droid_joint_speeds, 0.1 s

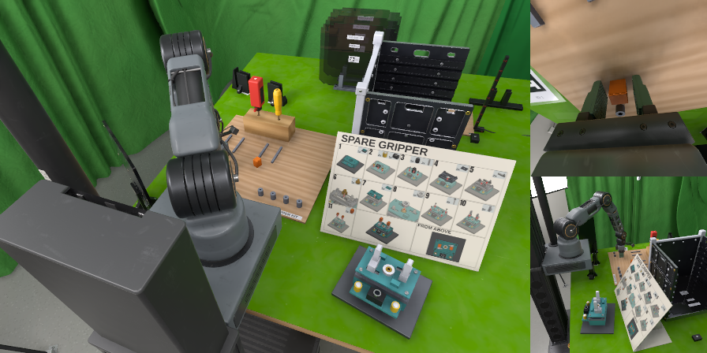R joints -32 62 96 0 22 43, 444 240 27, 0 0 -100, -18 -98 0, 41. Torso joints 592. Base. Camera -291 -300 851, 63 31 -71, 37 -93 -7

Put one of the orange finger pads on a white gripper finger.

[0.00, 0.00, 0.00, 0.00, 0.00, 0.00, 0.99, 0.000, 0.000, 0.000, 0.00]
